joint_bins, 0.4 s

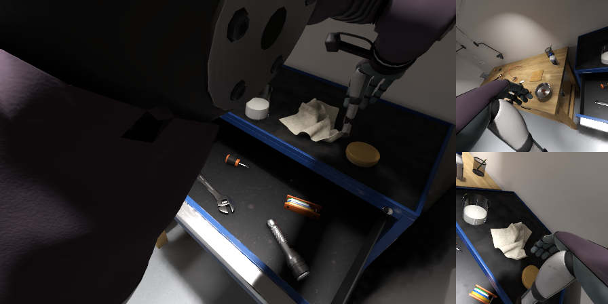R joints 28 11 -11 80 -4 41 -16, 487 -666 1111, -1 0 -100, 90 -44 -1, 108, tips 15 -20 139, 21 103 141, 4 104 141, -12 104 136, -28 107 120. L joints -30 16 18 73 135 -79 -136, 487 -54 1307, 0 0 -100, -100 0 0, 114, tips 15 24 137, 21 -109 141, 4 -109 141, -13 -110 136, -28 -111 118. Torso joints 521. Camera 64 -386 1397, 73 -3 -68, -3 -100 2

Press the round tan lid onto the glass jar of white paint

140 169 118 94 130 116 152 241 128 128 128 128 128 128 128 128 128 128 128 128 128 128 128 128 128 128 128 128 128 128 255 128 128 128 128 128 128 128 128 128 128 128 128 128 128 128 128
